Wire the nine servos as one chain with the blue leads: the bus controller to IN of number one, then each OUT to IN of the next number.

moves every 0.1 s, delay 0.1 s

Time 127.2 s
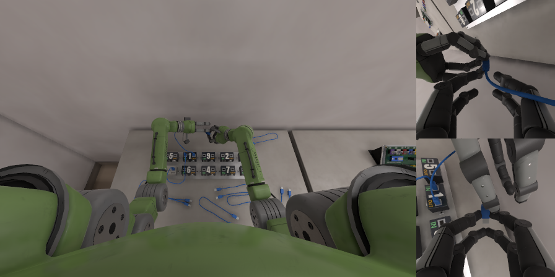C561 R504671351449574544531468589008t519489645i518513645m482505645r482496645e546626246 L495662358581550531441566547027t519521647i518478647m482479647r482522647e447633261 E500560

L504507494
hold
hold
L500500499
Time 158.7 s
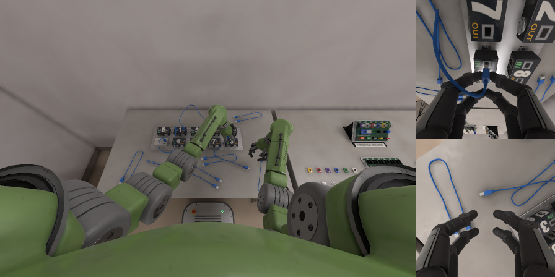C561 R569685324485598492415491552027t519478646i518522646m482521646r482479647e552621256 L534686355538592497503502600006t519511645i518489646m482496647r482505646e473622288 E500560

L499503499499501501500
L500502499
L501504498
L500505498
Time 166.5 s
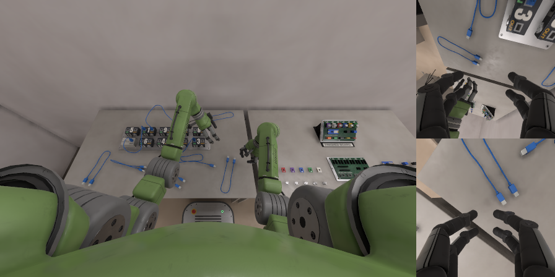C561 R554686322489599494437498577027t519478646i518522646m482521646r482479647e548620250 L503658344548586484487525596080t518548647i518452647m482453647r482548647e457620280 E500560

R473502495500518497500 L447506484485491496500t500492500i500508500m500507500r500492500
R472502494500518497500 L448512484485491497500t500488500i500511500m500511500r500489500
R471502494500518498500 L449517483484491497500t500489500i500512500m500511500r500489500
R471503494500518498500 L450521483484492497500t500489500i500512500m500512500r500488500
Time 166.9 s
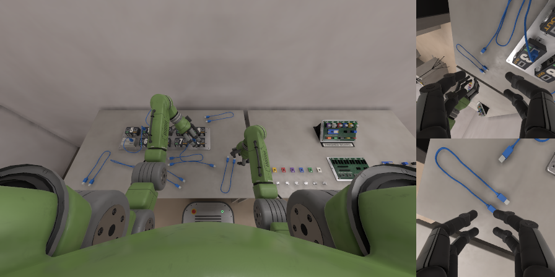C561 R542687320493600496460501592027t519478646i518522646m482521646r482479647e547619246 L480660337556579474475546585067t518540647i518458647m482458647r482542647e447617277 E500560

R472503494500518498500 L451522484485492498500t500488500i500512500m500512500r500488500
R472502494500518498500 L454521485486493499500t500488500i500512500m500513500r500488500
R471502494500519498500 L462518487488494499500t500496499i500506499m500507499r500494499
R471502494500519498500 L473512490491496500500t500486495i500521493m500521493r500479493
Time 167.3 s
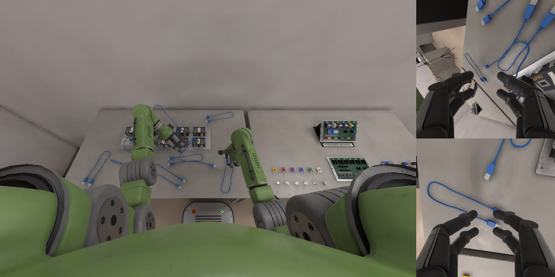C561 R530689318496600497487502599027t519478646i518522646m482521646r482479647e546618244 L460669330563569465468565569038t518526647i518472647m482472647r482528647e439614279 E500560

R471503493501518498500 L486506494495498501500t500498500i500504500m500503500r500496500
R471504493501518498500 L496501497t500492498i500510497m500511497r500489497
R472506494501518499500 Lt500504503i500494503m500493503r500506503
R475509495501517499500
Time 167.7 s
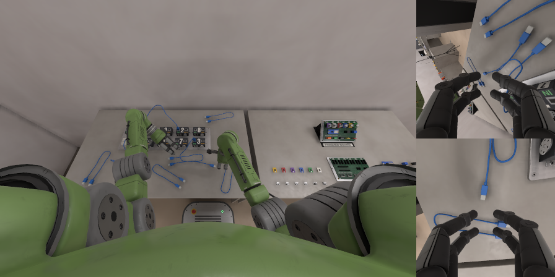C561 R517690315499600499515501599027t519478646i518522646m482521646r482479647e546617245 L452673328565565461466571562020t518519645i518483645m482483645r482517645e435612281 E500560

R484514496501512499500
R492517498 Lt500502500m500497501
R498513499500501501500
R500506499
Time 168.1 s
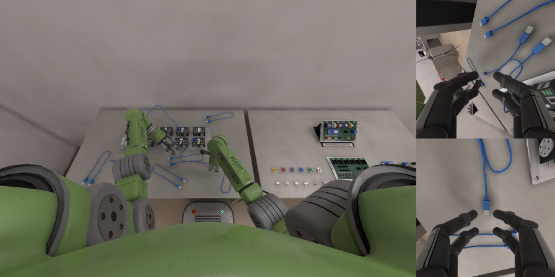C561 R509696314501600500532500595027t519478646i518522646m482521646r482479647e544618247 L452673328565566461465571562026t518521647i518479646m482479647r482521647e435612281 E500560

R501502499
hold
hold
hold
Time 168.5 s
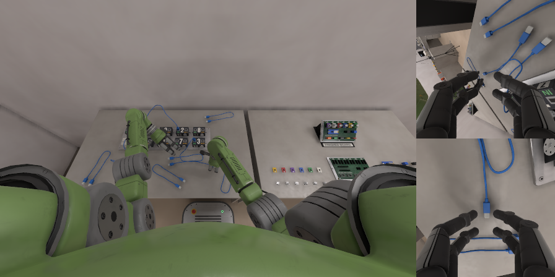C561 R509698314500600500532500595027t519478646i518522646m482521646r482479647e544619247 L452673328565566461465571562027t518522646i518479646m482478647r482521647e435612281 E500560

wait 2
R501500499 L501500499
Le498488506
Le498487506
Le498487506
Le498487506
hold
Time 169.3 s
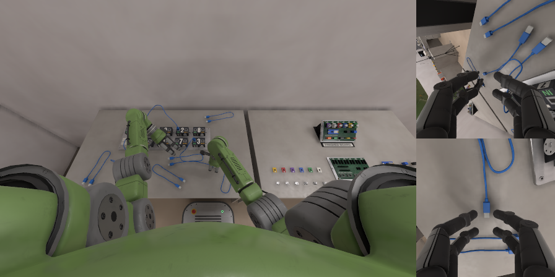C561 R509698314500600500532500595027t519478646i518522646m482521646r482479647e544619247 L452673328565566461465571562027t518522646i518479646m482478647r482521647e435612281 E500560

hold
R502505500500500499500
R504510501500500498500
R503513500 L501499500
R501514499
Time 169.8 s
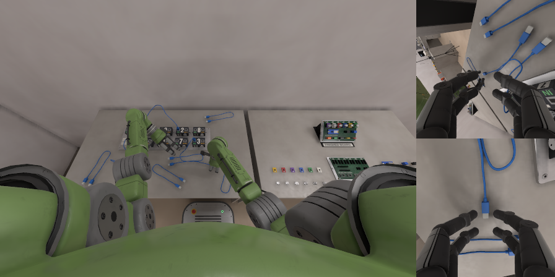C561 R510701315502600500532500595027t519478646i518522646m482521646r482479647e543620248 L452673328565566461465571562027t518522646i518479646m482478647r482521647e435612281 E500560

R501510499500500500500
R501506499
R501503499
hold
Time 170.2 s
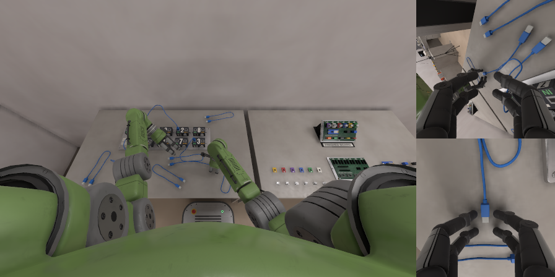C561 R510705315502600499532500595027t519478646i518522646m482521646r482479647e543621249 L452673328565566461465571562027t518522646i518479646m482478647r482521647e435612281 E500560

hold
Rt500502500i500498500m500498500r500504499
Rt500505500i500496500m500495500r500506499
hold
Rt500505500i500496500m500495500r500504500
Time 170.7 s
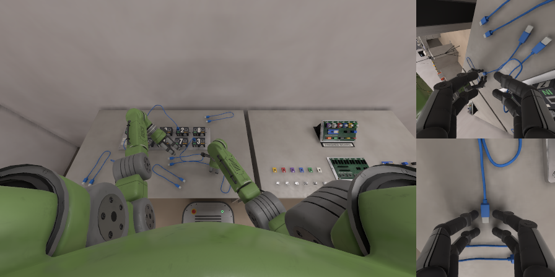C561 R510705315502600499532500595021t519482646i518519646m482519646r482482646e543621249 L452673328565566461465571562027t518522646i518479646m482478647r482521647e435612281 E500560

Rt500505500i500496500m500495500r500504500
Rt500505500i500496500m500495500
Rt500505500i500496500m500495500r500504500
Rt499500500i500501500m500495500r500504500
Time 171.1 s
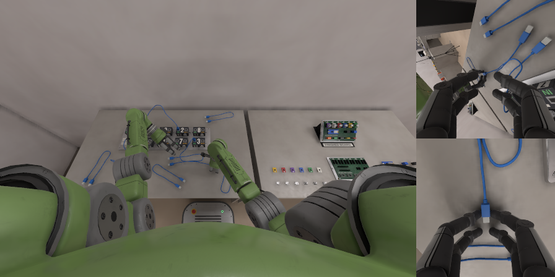C561 R510705315502600499532500595013t519487647i518516646m482513647r482487646e543621249 L452673328565566461465571562027t518522646i518479646m482478647r482521647e435612281 E500560

Rt500499500m500495500r500504500
Rm500495500r500504500
Rm500495500r500504500
Rm500496500r500504500
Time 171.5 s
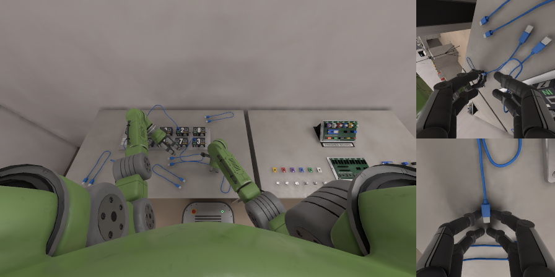C561 R510705315502600499532500595014t519486647i518517646m482507647r482491646e543621249 L452673328565566461465571562027t518522646i518479646m482478647r482521647e435612281 E500560

Rr500504500
Rt500512495i500483493m500484491r500516492
Rt500524488i500467483m500468479r500531480
Rt500531481i500458473m500459467r500540468
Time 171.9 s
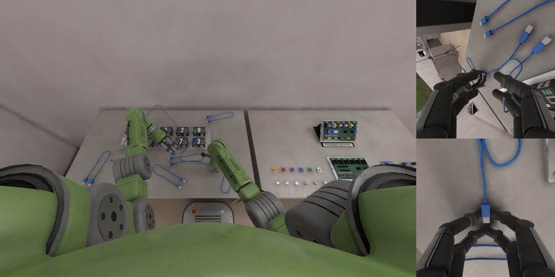C561 R510705315502600499532500595010t519488646i518514645m482505646r482494646e543621249 L452673328565566461465571562027t518522646i518479646m482478647r482521647e435612281 E500560

Rr500539469
hold
hold
R500487499501501501500
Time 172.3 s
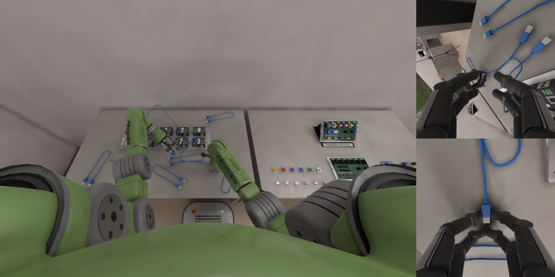C561 R510705315502600499532500595008t519490645i518514645m482504646r482495645e543621249 L452673328565566461465571562027t518522646i518479646m482478647r482521647e435612281 E500560

R500473499503503502500
R498467497506507504500
R493466495509511507500
R485461494512515511500
